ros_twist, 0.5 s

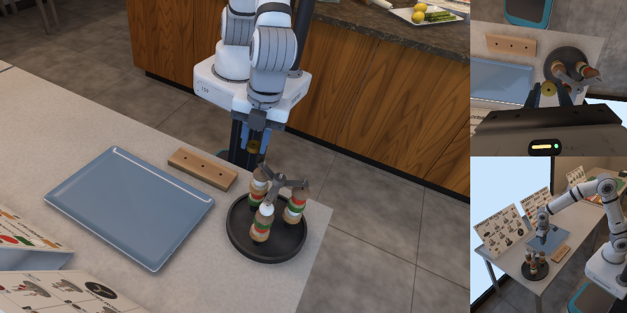R 448 308 235, 0 -1 -100, -32 95 -1, 31. Base. Camera 931 534 708, -63 -35 -70, -57 82 10

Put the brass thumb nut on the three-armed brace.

twist: {linear: {x: 0.012, y: 0.130, z: -0.005}, angular: {x: 0.00, y: 0.00, z: 0.32}}
gripper: {position: 0.027}
cmd_vel: {linear: {x: 0.000, y: 0.000}, angular: {z: 0.000}}
